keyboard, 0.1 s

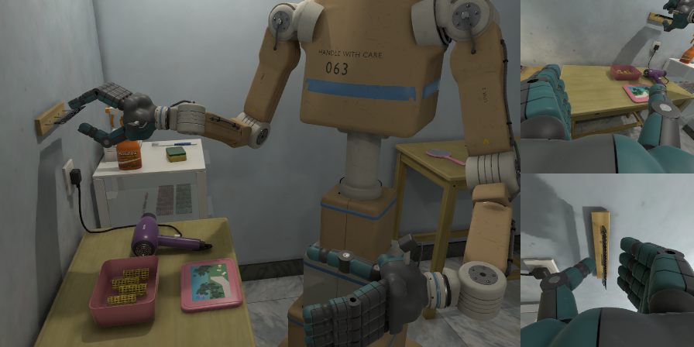R -446 234 1048, -100 -6 0, 6 -100 1, 44, tips 0 -36 180, 43 34 183, 14 34 183, -14 34 183, -43 34 183. L 99 456 614, -99 8 13, 12 -16 98, 156, tips 0 97 180, 43 -94 184, 14 -94 184, -14 -94 184, -43 -94 184. Camera 626, 0 36 93, 100 1 0

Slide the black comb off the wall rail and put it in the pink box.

R> a5 q1 x9
